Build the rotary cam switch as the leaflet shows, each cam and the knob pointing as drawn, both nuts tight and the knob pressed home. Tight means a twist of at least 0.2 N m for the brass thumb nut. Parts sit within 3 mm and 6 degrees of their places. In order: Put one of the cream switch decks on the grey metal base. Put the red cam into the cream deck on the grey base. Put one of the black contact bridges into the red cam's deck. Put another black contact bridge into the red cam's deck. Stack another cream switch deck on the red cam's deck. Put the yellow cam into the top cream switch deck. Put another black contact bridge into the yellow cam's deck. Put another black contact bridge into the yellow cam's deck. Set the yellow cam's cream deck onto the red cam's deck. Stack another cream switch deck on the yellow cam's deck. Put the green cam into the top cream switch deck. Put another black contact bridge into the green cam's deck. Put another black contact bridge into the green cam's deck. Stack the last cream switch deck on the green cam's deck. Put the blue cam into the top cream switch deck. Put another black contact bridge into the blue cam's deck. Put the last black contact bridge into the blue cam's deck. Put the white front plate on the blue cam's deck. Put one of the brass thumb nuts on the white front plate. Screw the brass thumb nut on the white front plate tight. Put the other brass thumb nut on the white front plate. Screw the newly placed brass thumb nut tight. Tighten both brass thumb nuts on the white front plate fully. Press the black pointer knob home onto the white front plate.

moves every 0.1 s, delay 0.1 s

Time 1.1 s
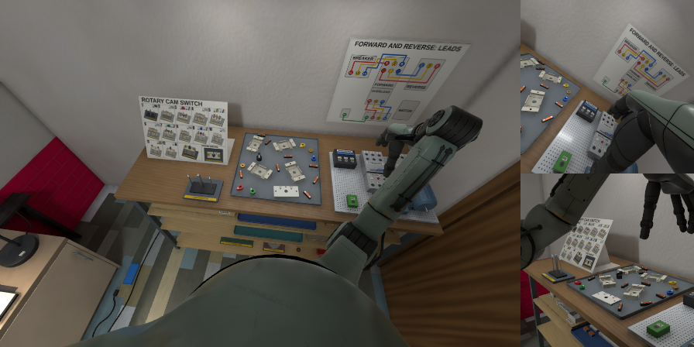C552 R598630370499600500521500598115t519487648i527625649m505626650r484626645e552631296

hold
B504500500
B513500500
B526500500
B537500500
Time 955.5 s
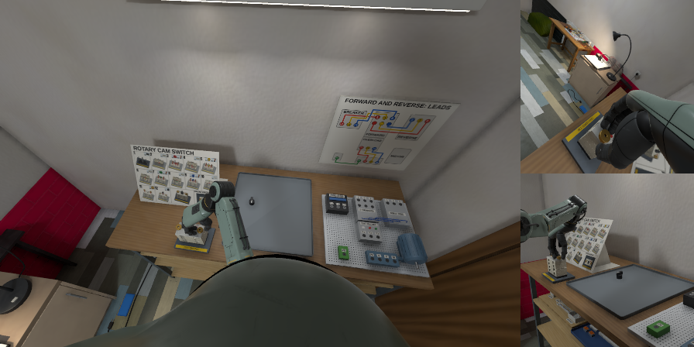C552 R432708340500600499402500481029t520532648i530581650m508579650r487549580e489661269

R500500500500484499500
R500500500500485500500
R500500501499486500500
R500500501500486499500
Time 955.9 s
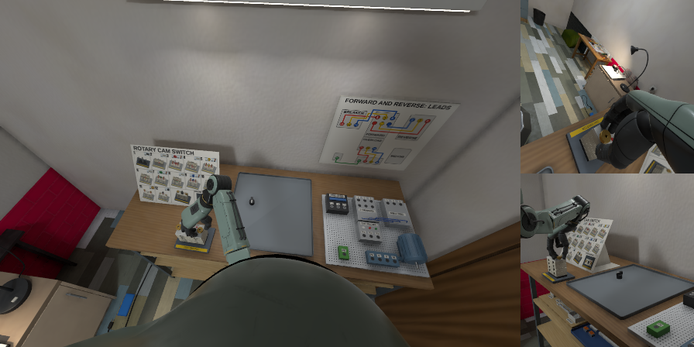C552 R432709340500600499409500458031t520532648i530581650m508581650r487549580e487659275

R500500500500486499500m500499500
R500500500500487500500
R500500500500487500500
R500500501500487500500
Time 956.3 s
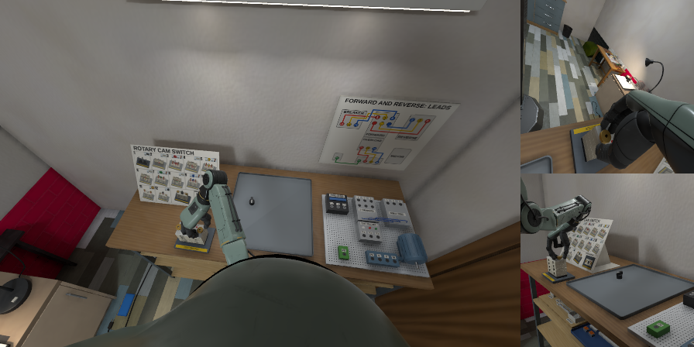C552 R432709340501600500420500440030t520532648i530581650m508581650r487549580e484656281

R500501501500488500500
R500501500500489499500
hold
R500500500500498500500
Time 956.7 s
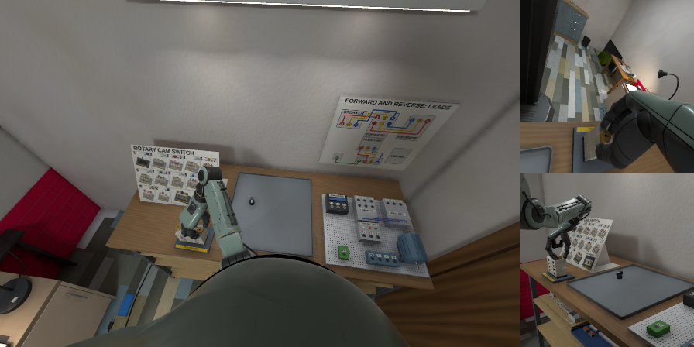C552 R432709340501600500432501427030t520532648i530581650m508581650r487549580e481654286

hold
Ri501500499
Ri500498499m500499500
Rt500501500
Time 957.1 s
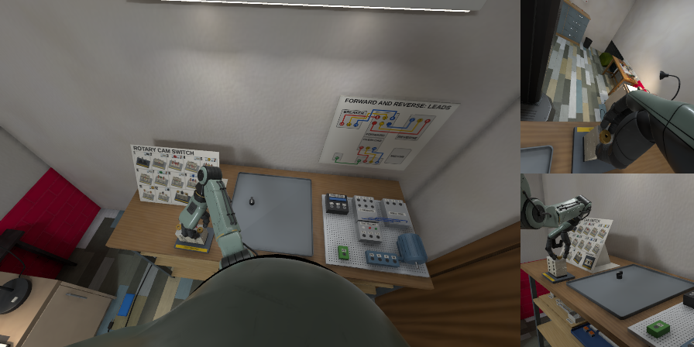C552 R432709340501600500432500426030t520532648i531580650m508581650r487549580e481654286

Rt500505499i499496500m500497499r500500498
R500500500t500500501i500501500m500499500r500499500
Rt500502500i500498500m500496500
Rt500504501i501497501m500496501r500500501
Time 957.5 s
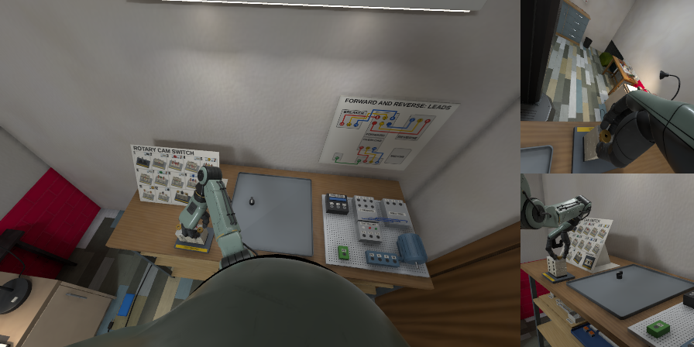C552 R432709340501600500432500426026t520534648i530578649m508578649r487548579e481654286

Rt500504500i500497500m500496500
Rt500504500i500496500m500501500
Rt499505500i500495500
hold
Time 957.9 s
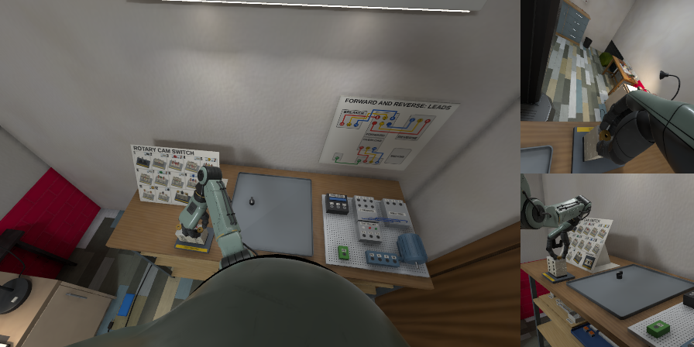C552 R432709340501600500432500426020t520537649i531575650m508577650r487548580e481654286

Rt500504499i500499499m500496499r500500499
Rt501509497i499496498m500492498r500500497
Rt502515495i499493497m500489497r500500496
Rt501509497i499495499m500492498
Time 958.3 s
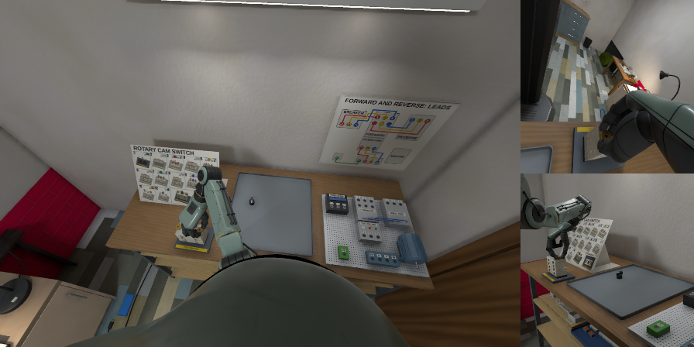C552 R432709340501600500432500426013t520541648i531571649m508575650r487549577e481654286

R500500500500501500500i499497499r500500497
R500500500500505500500r500500497
R500500500500509500500r500500497
R500500500500512500500r500500497
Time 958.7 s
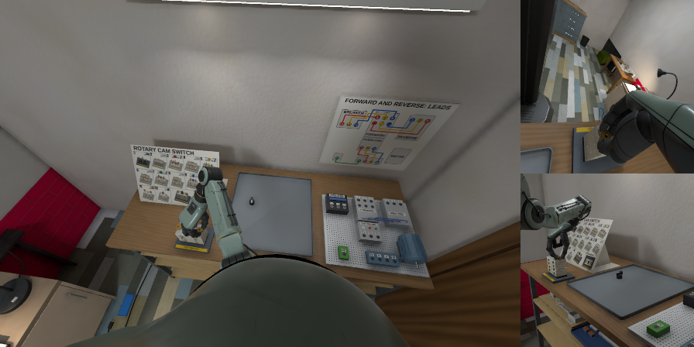C552 R432709340501600500429500430013t520541648i530571649m508575650r487549574e482654286

R500500500500513500500t500509498r500501497
R500500500500512500500
R500501500500513500500r500501497
R500500500500514500500
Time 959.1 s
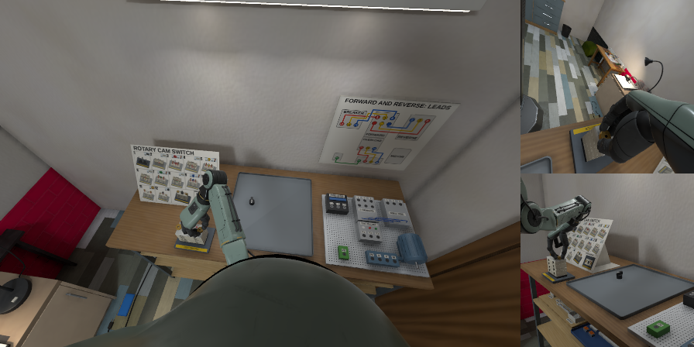C552 R432709340501600499415500447013t520541648i530571649m508575650r487550570e485657280

R500500500500513500500t500510497r500501498
R500501500500514500500r500501498
R501500500500515500500r500502499
R501500499500514500500
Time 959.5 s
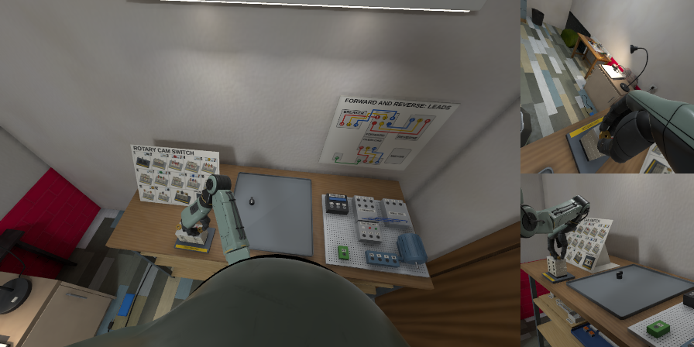C552 R432709340501600499406500467011t519542648i530571649m508573650r487551568e487659274

R500500499500514500500t501510497i500496499m500494498
R500500500500515500500t501507498i500498500m500495498
R500500499501516500500
R500500499501516500500
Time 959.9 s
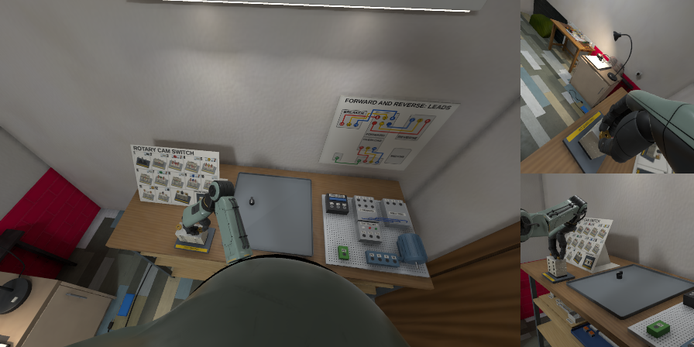C552 R432709340501600498401500487010t519543648i531570649m508573650r487552568e489661269

R500500499500516500500
R500500500500516500500t502509497i499497499m499494498
R499500500500516500500t502508498i500498499
R500500499501517500500m500495498
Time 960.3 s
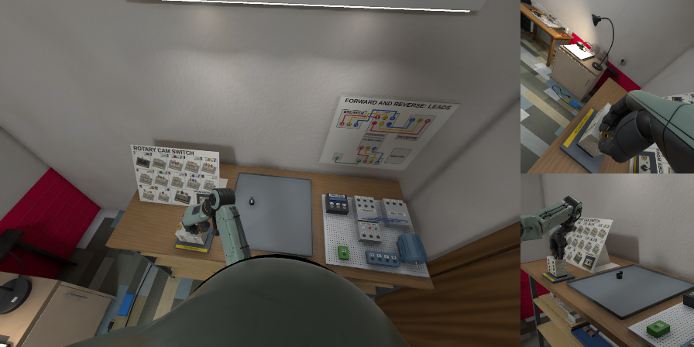C552 R432709340500600498401501515010t519542648i530570649m508572650r487552568e492663260

R500500499501517500500
R500500499500517500500
R500500499500517500500t502510497i499497500m500494498
R500500499501517500500t502511496i499496499
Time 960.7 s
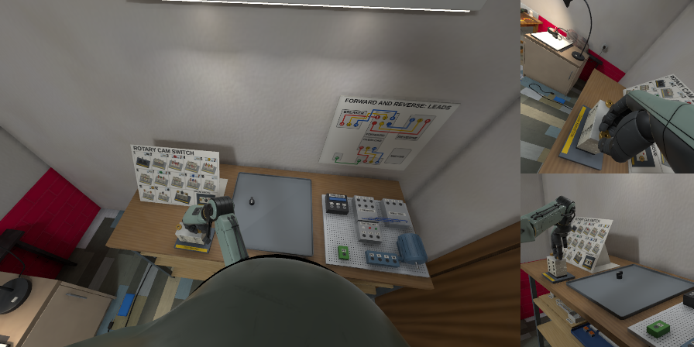C552 R432709340500600498409500540010t519543648i531570649m508573650r487552568e494664253

R499500499501517500500t502512496m499493497
R499500500500517500500t502509497i499497499m499494497
R500500500500517500500t502510497i499497499
R500500500500518500500t502509497i499498499m500495498
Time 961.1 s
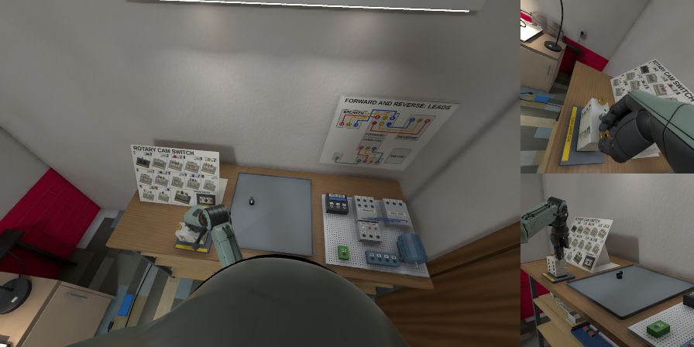C552 R432709340499600498420500560010t519543648i531570649m508572649r487552568e495664249

R499500500500518500500t502508498
R499500500501518500500
R499500500501517500500t502510497i499497499
R499500500500517500500t502512496i499496499m500494498
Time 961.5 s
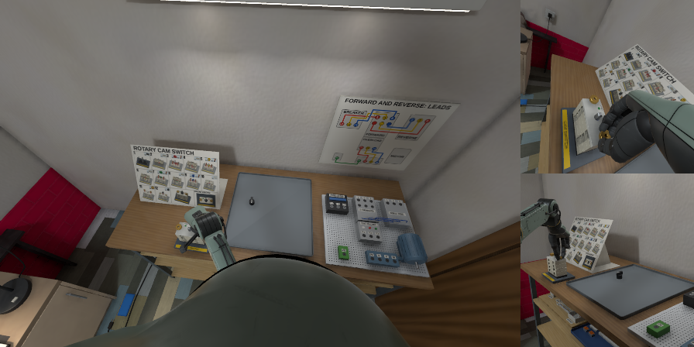C552 R432709340499600499443500582010t519542648i530570649m508572649r487552568e497664245

R500500500500518500500
R500500500500518500500t502513496i499495499
R499500500500517499500
R499500501500517499500
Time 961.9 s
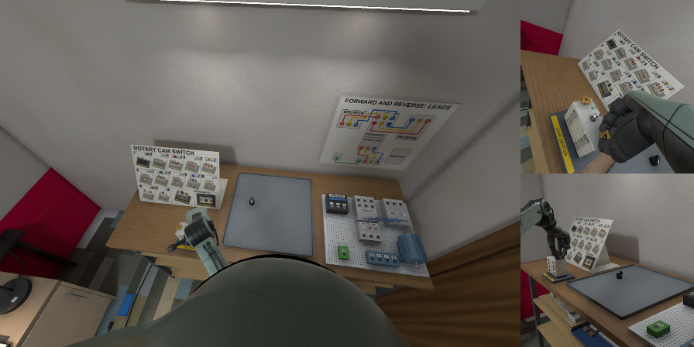C552 R432709340499600499467500594008t519543648i530570649m508571649r487552568e497664244

R500500501500518500500
R500500501500518500500
R500500501500517500500t502511497
R499500501500517500500t502510498i500497499
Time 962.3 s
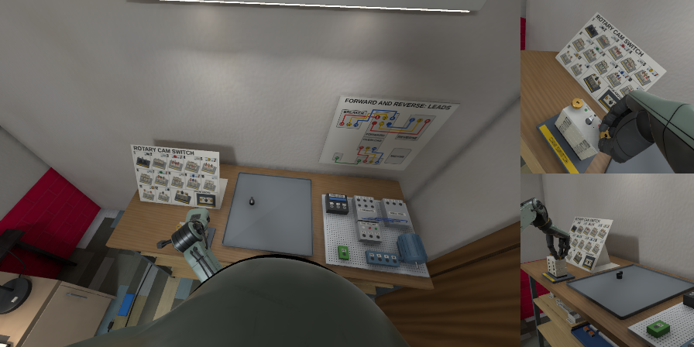C552 R432709340498600500490500600008t519543648i530570649m508571649r487552568e496664246

R499500501499517499500m500496499
R500501501499517499500t502509497
R499501501500516500500t502507498i499499500m500497499
R499501501500516500500t502505498i499500500m500498499
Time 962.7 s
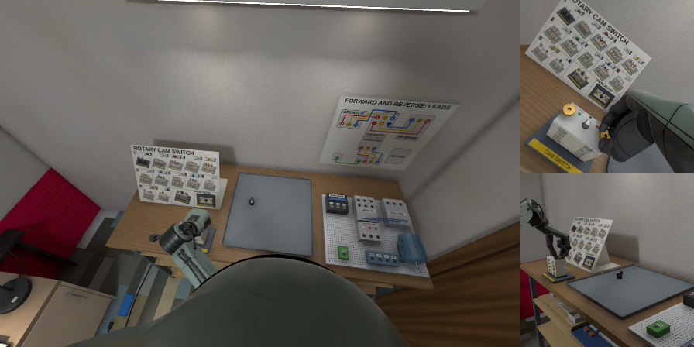C552 R432709340498600500516500599009t518542648i531569649m508571649r487552568e493664249

R500501501499516499500t503504499
R500501501499516499500m500498499r500499501
R500501501499516500500t503506499
R500501500499516500500t503508498
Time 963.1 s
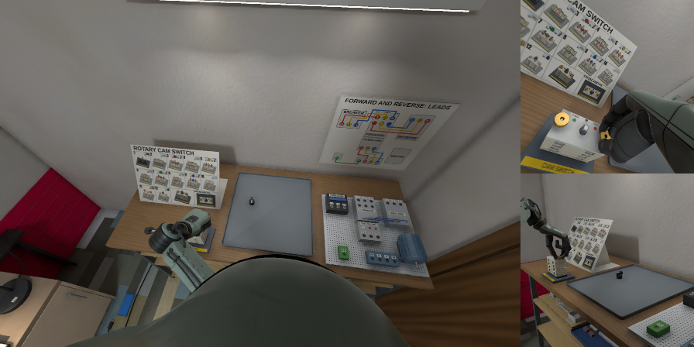C552 R432709340498600501543500590011t518541648i530570649m508571649r487551568e487663254

R500500500499515499500r500500499
R499501501499515499500t504509498i500498499m499497499
R500501501500515500500t503507498
R500501501500514500500t504508498
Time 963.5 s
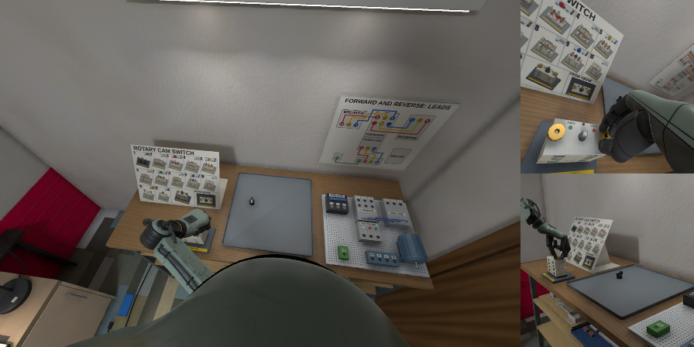C552 R432709340499600501562500578010t518542648i531570649m508571649r487551568e481662258

R500501501499513500500t504509498
R500500501499513500500t503510498i499497500m500497499
R500500502499513500500t501510497i499496499m500495498r500501500
R500501501499513500500i499497499
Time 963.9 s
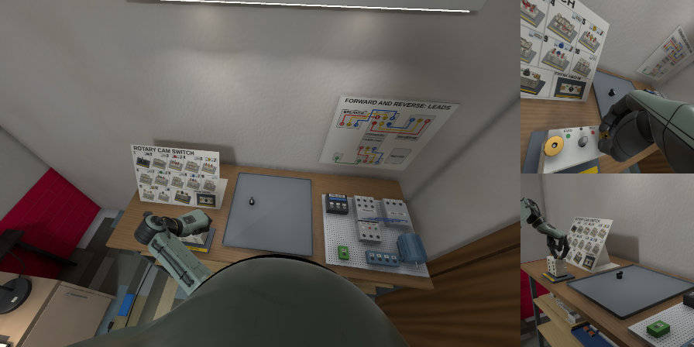C552 R432709340499600501575500566009t519542649i531569649m508571649r487551568e478661261

R500501501499513500500t502507498i500499499m500497499
R501500501499512500500t503505499
R500500501500511500500t504506499r500499501
hold
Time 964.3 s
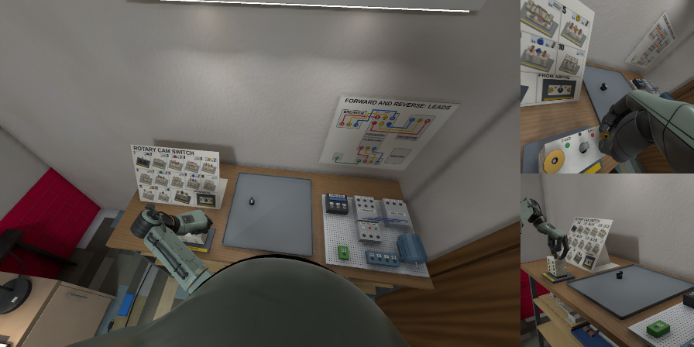C552 R432709340499600501586501551010t517541648i531569649m508571650r487552568e473659265

R500500500499502500500t504507498
Rt501507498
Rt500504499m500498499r500500501
Rr500500502
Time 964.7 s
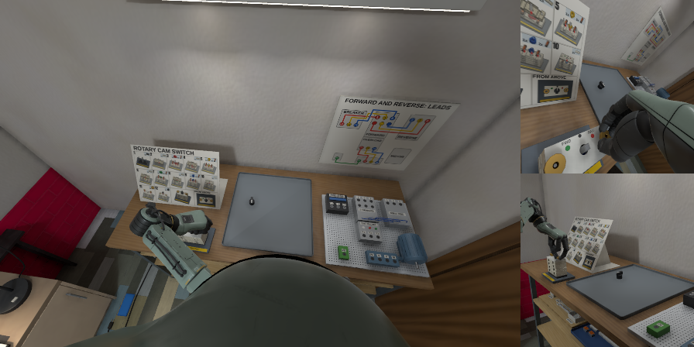C552 R432709340499600501588501547010t519541649i531569649m508572650r487551569e472659266

hold
Rt500502500i500499500m500499500r500500499
Rt501500500i500501500m500500501
Rt500499500m500501500r500500499
Ri500502500
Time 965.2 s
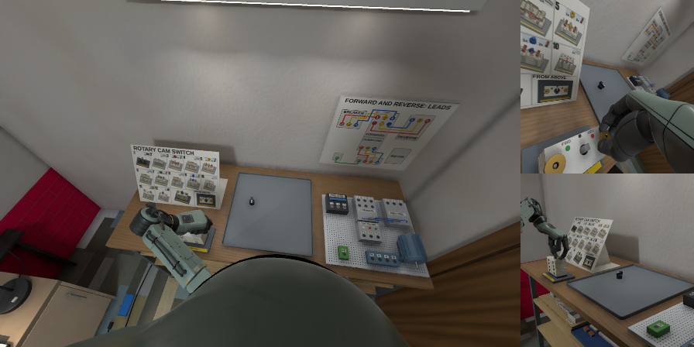C552 R432709340499600501588501547012t519540649i531570649m508573651r487551569e472659266

Rt500499499i500502500m500501499
Rt500497499i500504500m500503499r500500501
Rt500494500i500507501m500506500r500499504
Rt501493500i500508500m500507500r500499506
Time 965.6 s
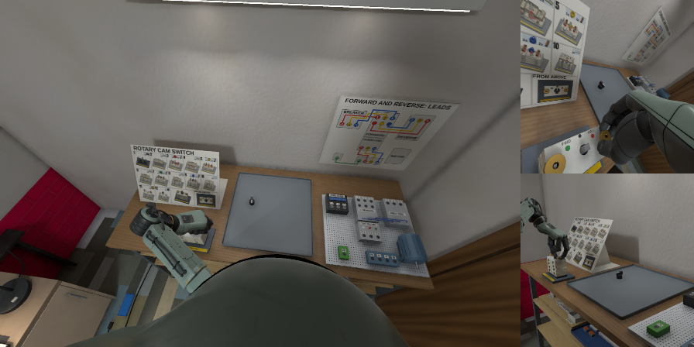C552 R432709340499600501588501547017t519538648i531573649m508575649r487551569e472659266

Ri500506501r500498507
Rr500499506
Rr500499504
Rr500499503
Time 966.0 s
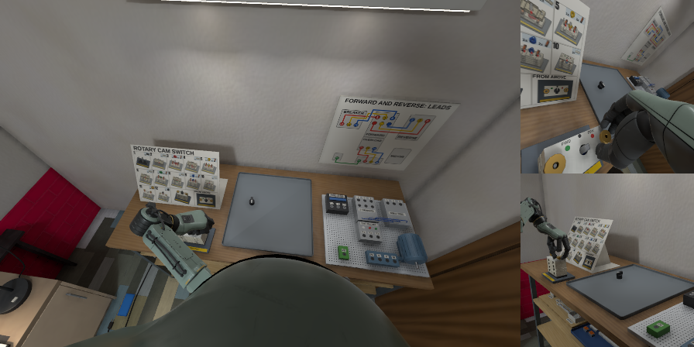C552 R432709340499600501588501547029t520532648i531580650m508581650r487549577e472659266

Rm501500500
Rr500500501
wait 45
R501500500500495500500
R501500500500490500500
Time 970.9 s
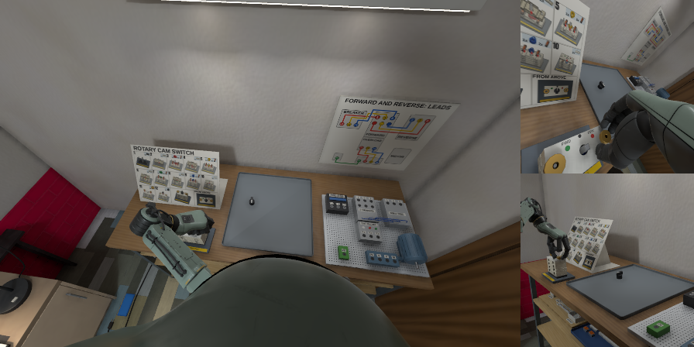C552 R432709340499600501588501548030t520532648i531580650m509581650r487548580e472659266

R500500499500488500500
R500500499500487500500
R500500499500487500500
R500500500500487500500
